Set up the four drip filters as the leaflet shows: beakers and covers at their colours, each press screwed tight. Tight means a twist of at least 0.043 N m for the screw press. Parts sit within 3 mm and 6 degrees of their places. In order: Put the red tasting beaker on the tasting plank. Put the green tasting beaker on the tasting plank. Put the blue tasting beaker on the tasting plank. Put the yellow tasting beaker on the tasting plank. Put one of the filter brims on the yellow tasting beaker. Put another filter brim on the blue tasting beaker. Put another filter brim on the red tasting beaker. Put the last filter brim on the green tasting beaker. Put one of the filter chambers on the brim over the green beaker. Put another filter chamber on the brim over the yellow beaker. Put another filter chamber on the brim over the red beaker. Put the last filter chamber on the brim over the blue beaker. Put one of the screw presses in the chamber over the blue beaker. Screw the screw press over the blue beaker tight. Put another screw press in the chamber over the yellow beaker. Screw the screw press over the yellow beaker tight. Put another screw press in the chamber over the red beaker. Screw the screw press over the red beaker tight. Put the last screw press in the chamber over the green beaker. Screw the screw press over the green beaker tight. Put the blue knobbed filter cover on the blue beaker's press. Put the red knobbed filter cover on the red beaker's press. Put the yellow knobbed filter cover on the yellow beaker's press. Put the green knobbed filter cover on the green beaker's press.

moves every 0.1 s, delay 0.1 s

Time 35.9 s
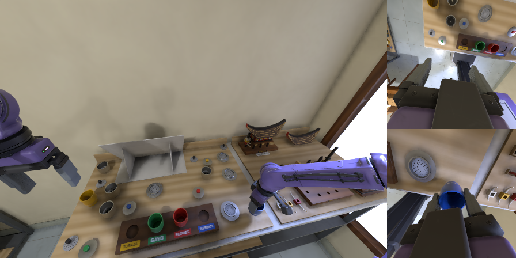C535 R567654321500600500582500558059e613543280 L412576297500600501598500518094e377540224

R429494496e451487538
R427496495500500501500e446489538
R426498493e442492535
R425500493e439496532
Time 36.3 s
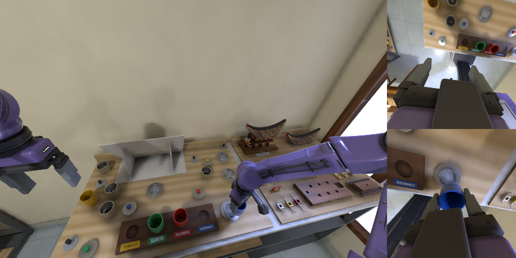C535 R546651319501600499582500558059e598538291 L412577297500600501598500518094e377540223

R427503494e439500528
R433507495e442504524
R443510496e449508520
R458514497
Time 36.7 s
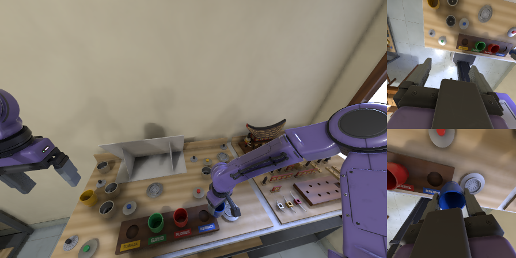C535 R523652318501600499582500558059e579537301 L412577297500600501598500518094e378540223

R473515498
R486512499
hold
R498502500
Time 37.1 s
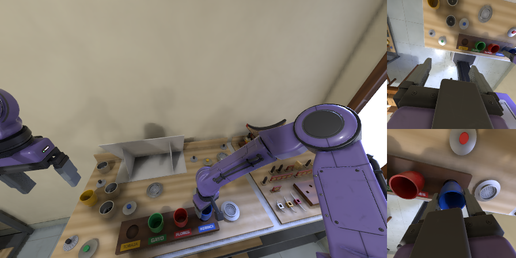C535 R512656317500600499582500558059e568540305 L412577297500600501598500518094e378540223

hold
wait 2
R501501500
R501502500
R501504500
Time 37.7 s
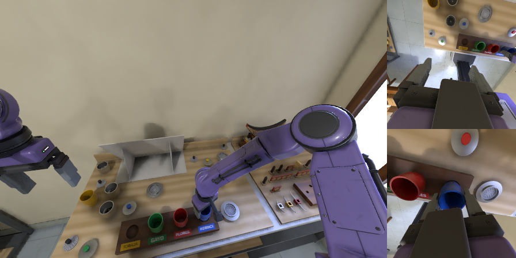C535 R511657317500600499582501558059e567540306 L412577297500600501598500518094e377540223

R500506500
R500507500
R500507500
R500507500
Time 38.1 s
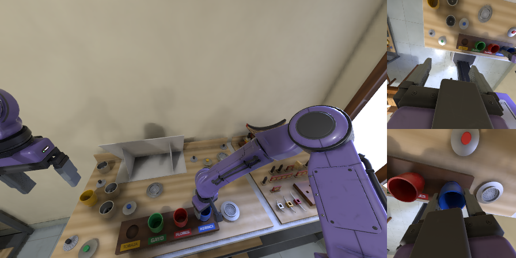C535 R511659317500600499582501558059e566541306 L412577297500600501598500518094e377540224

R500508500
hold
R500503500
hold
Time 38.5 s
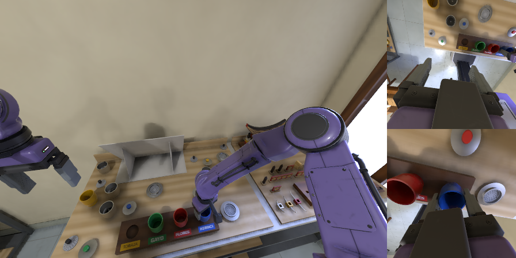C535 R511661317500600499582501558059e565542307 L412577297500600501598500518094e377540223

hold
R500501500500500500515 L493509507500500500484e494511506
L484518514e489521513
L473530524e484533520
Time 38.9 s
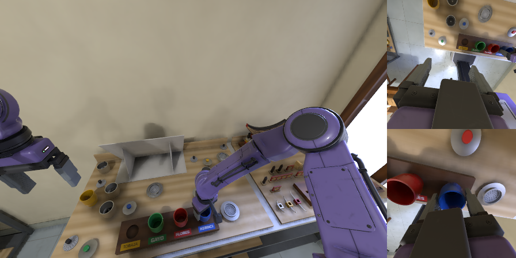C535 R511661317500600499582500558074e565542307 L412577297500600501598500518092e377541224

R499498501 L465538531e486533521
R500487500 L461544535e489530521
R501473499 L459545537e494521519
R503456499500503500500e524478483 L460545536e498513519
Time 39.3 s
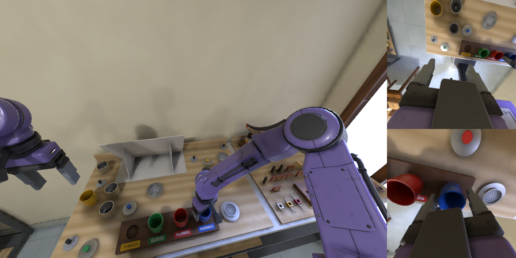C535 R512661317500600499582500558074e565542307 L402588306500600500598500518078e373550230

R505445500500507500500e529474477 L461545536
R511439502500511500500e535472472 L462547534
R519439504500514500500 L463549533
R530444506499516500500 L465551532
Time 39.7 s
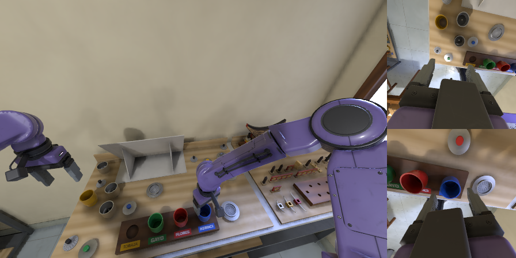C535 R513645317500600500585500553074e573534300 L390602317501600500598499518078e372554237

R541452507499517500500 L467554530
R550461509499517500500e549491463 L470557528
R555468510499517500500e549497463 L473560525
R554475509499515500500e545501466 L478563522
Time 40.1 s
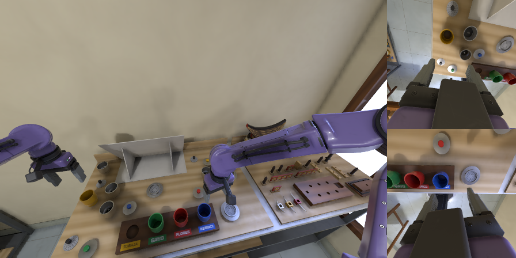C535 R524629319499600500593501537074e588528289 L379619327501600500598499518078e374558245

R549479507500513499500e537503469 L483565518
R538485505500510499500 L488563513
R527489503500508499500 L491557508
R516494501 L494544504e502518510
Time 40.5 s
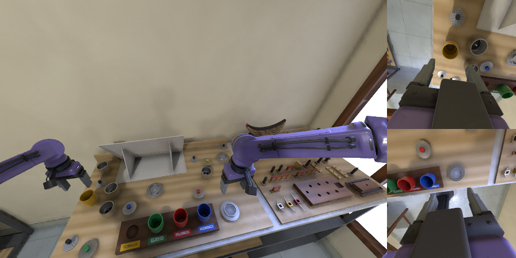C535 R539621322499600500597501523074e601528278 L373639333501600500598500518078e375564254

L497532502e501514506
R503499500 L499518501
hold
hold
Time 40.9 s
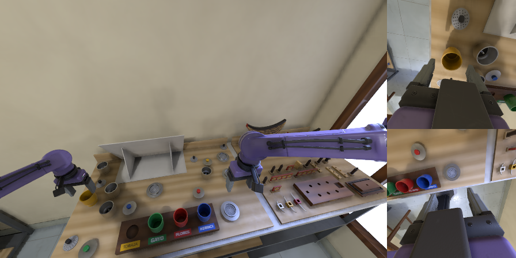C535 R543620322499600500598501519074e604529275 L371651334500600500598500518078e376569256

hold
L501511499
L501522499501500500500
L500531499
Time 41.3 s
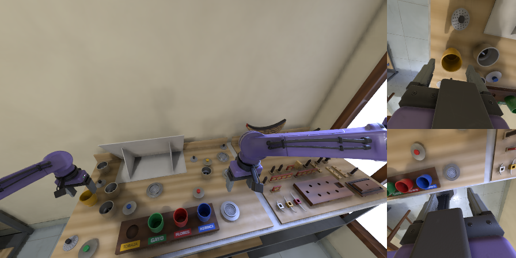C535 R543620323499600500598501519074e603529276 L371653334500600501598500518078e376569257

L499531500
L500523500
L500514499500500501468
L500506499500499501500
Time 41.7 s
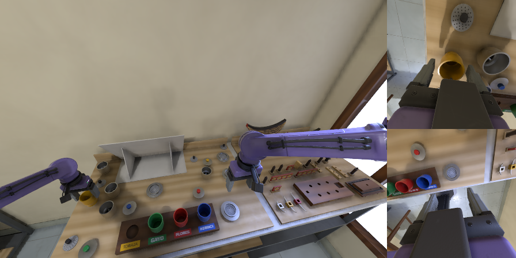C535 R543620322499600500598501519074e603529275 L371662333500600501598500518078e377573259

hold
hold
L500501500500499500500
hold
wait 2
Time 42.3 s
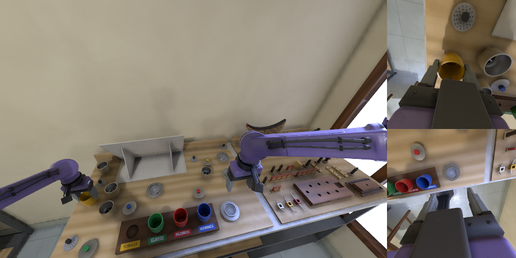C535 R543620323499600500598501519074e603529276 L371663334499600502598500520058e377573259

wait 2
L500486499
L503470498e494490487
L511452493
L524444487
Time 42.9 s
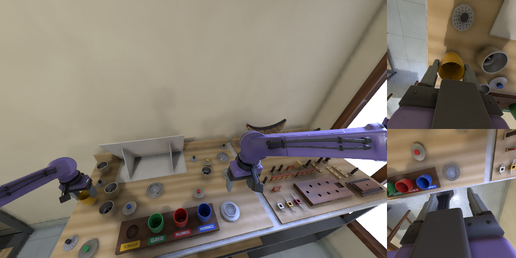C535 R543620322499600500598501519074e604529275 L372658333499600502598500520058e377572257

L540449479
L554460473
L562475468e492489475
L566486466
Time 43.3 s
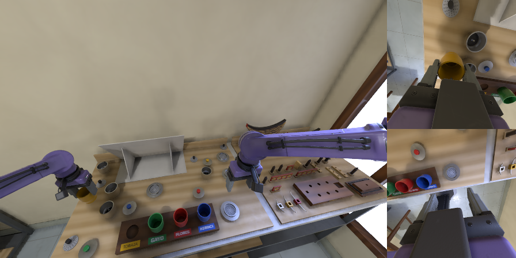C535 R543620323499600500598501519074e603529276 L384643327499600503598501520058e373565249

L568493464
L569498463
L569501463
L569504464
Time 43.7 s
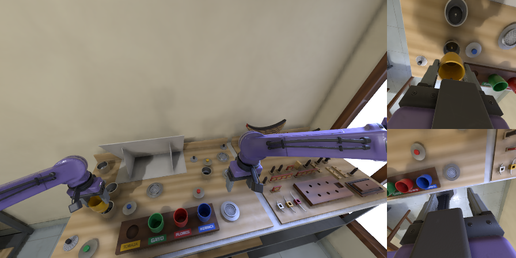C535 R543620323499600500598501519074e603529276 L405641316499600502598501520058e372563244

L568509465e506492512
L566516467e509496521
L558526472e511500527
L547534477
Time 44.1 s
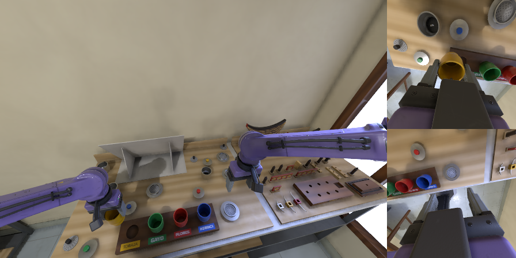C535 R543620323499600500598501519074e603529276 L426644306499600502598501520058e374560247

L532534485
L519529491
L508519495
L503510498
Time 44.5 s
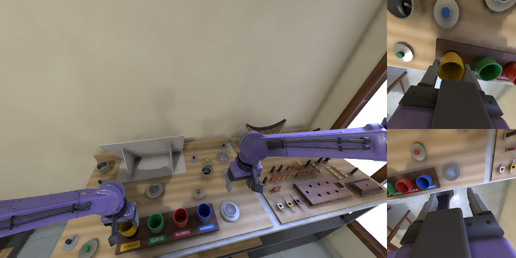C535 R543620322499600500598501519074e603529276 L436654301499600501598501520058e378561256

hold
hold
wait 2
L499502500
L499504500
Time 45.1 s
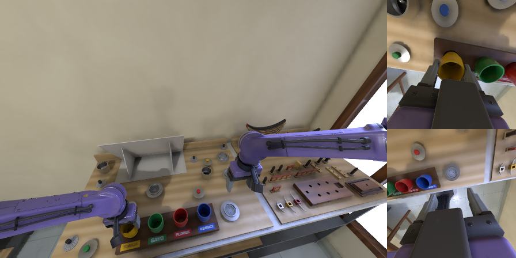C535 R543620323499600500598501519074e603529276 L437656301499600502598500520058e378562257

L499506500
L499507500
L499507500
L499507500
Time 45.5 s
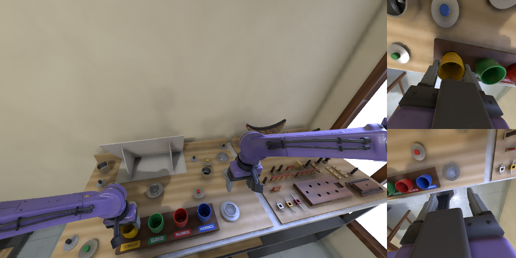C535 R543620323499600500598501519074e603529276 L436658301499600502598500520058e378562258

L500507500
L500507500
L500506500
hold
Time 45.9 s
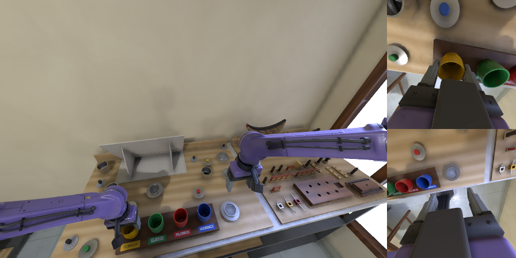C535 R543620323499600500598501519074e603529276 L436660301499600502598500520058e379563259

hold
hold
hold
L500500500
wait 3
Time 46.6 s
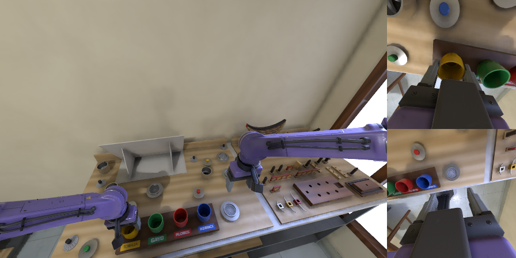C535 R543620323499600500598501519074e603529276 L436660301499600502598500520058e379563259

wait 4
L500500500500500500516
hold
hold
hold
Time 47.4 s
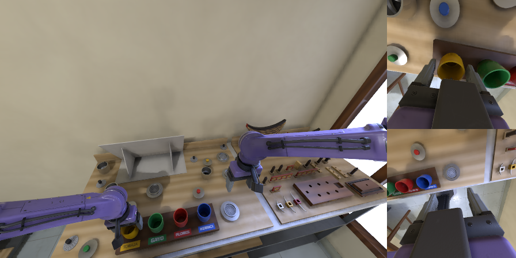C535 R543620323499600500598501519074e603529276 L436660301499600502598500520074e379563259

L500497500
L499486500
L500473504
L502463515
L505461528e508484505
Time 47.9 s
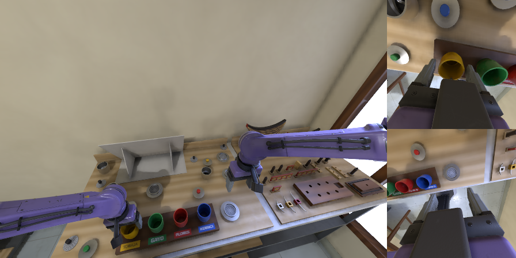C535 R543620322499600500598501519074e603529276 L436657301499600502598500520074e378562257

L509471545e517489521
L512485558e525496534
L516498566e533504544
L518506570500500499504
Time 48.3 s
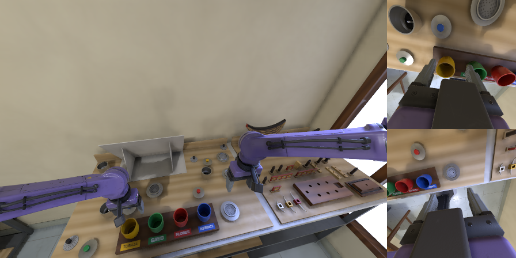C535 R543620323499600500598501519074e603529276 L438647313499600501598501520074e383557262

L519511570
L518516569
L517522561e540526537
L514527550
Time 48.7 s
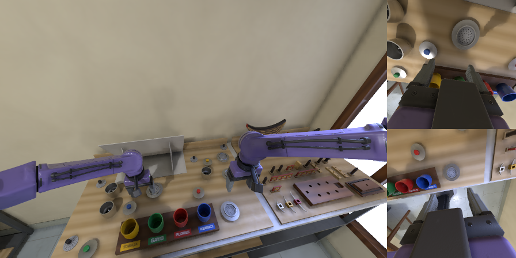C535 R543620323499600500598501519074e603529276 L443649335500600500598500520078e395561277

L510527534
L505524520
L502516509
hold
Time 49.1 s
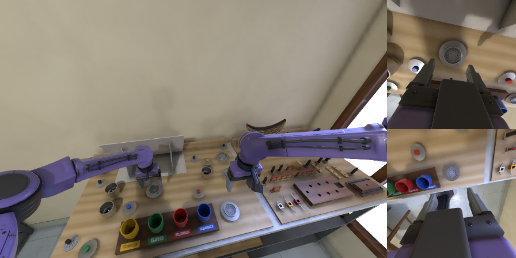C535 R543620322499600500598501519074e603529275 L447657348500600500598500520078e405569285

hold
hold
L499502500
L500511500
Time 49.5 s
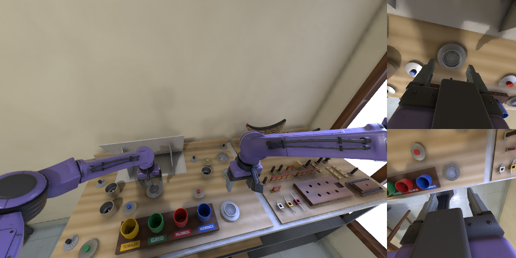C535 R543620323499600500598501519074e603529276 L447659349500600501598500520078e406570286

L500522499
L501530499
L500531500e506520505
L500523501e503515502
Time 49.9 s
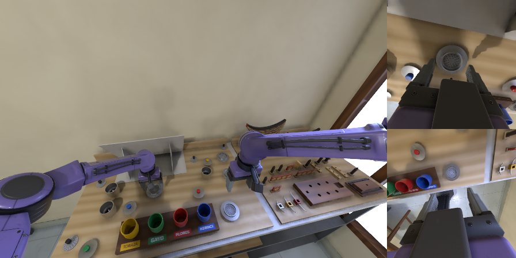C535 R543620323499600500598501519074e603529276 L448666349500600501598500520078e407573287

L500514500500500500468e501512501
Le500505500
L500502500500499500500
hold
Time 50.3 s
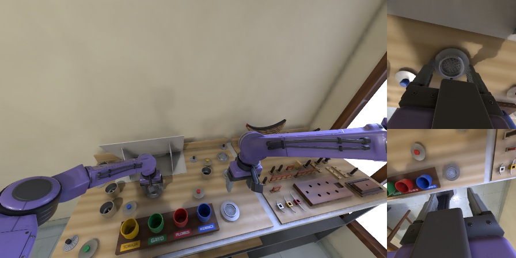C535 R543620323499600500598501519074e603529276 L448671349500600501598500520078e408577287

hold
L500500500500499500500
hold
hold
hold
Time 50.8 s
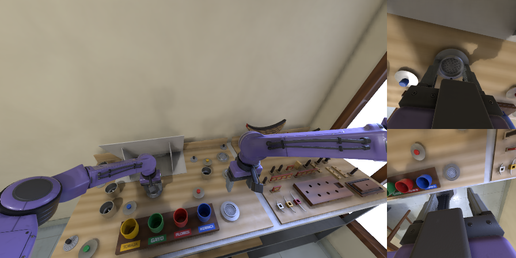C535 R543620323499600500598501519074e603529276 L448671349500600501598500521059e408577287

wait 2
L500487499
L499473497
L497457487
L493449474e473462480
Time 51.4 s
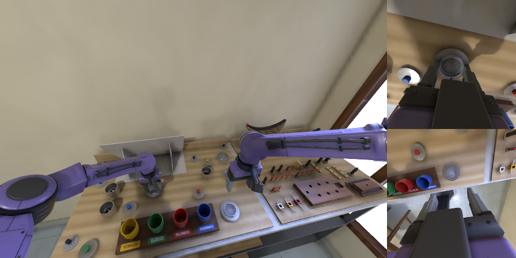C535 R543620322499600500598501519074e603529276 L448666348500600502598500521059e407575287

L490452458e464464472
L486460447
L484470438
L483477434
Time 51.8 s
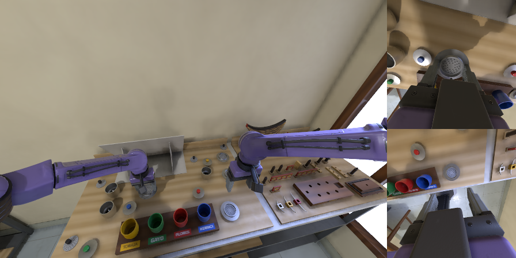C535 R543620323499600500598501519074e603529276 L444652336500600502598500521059e397564279

L483484430e462482454
L484488430e463490452
L486495435e467497455
L488500443e473503461
